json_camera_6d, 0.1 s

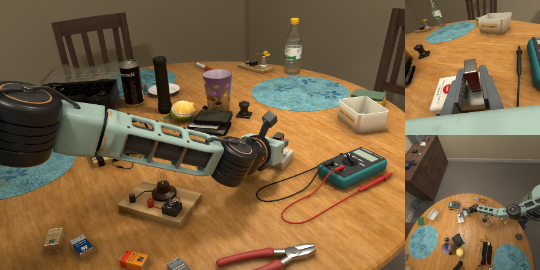R 192 13 906, 58 -17 80, 81 23 -54, 22. Camera 1244, -6 -89 -46
{"arm": {"position": [0.192, 0.013, 0.906], "rotation": [0.093, -0.959, -0.269, 0.809, 0.230, -0.541], "gripper": 0.022}}

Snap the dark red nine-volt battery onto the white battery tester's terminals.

{"arm": {"position": [0.192, 0.014, 0.906], "rotation": [0.095, -0.958, -0.270, 0.809, 0.233, -0.540], "gripper": 0.031}}
